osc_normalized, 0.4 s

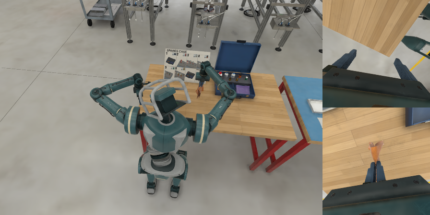R 561 -230 180, 0 0 -100, 0 -100 0, 4. L 361 247 168, 0 0 -100, -97 -26 0, 110. Base. Camera -573 -59 1272, 61 9 -79, 14 -99 0

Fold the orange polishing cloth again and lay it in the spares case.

[0.098, -0.232, 0.000, 0.000, 0.000, 0.000, 0.92, 0.000, 0.000, 0.000, 0.000, 0.000, 0.000, -0.99, 0.000, 0.000, 0.000]
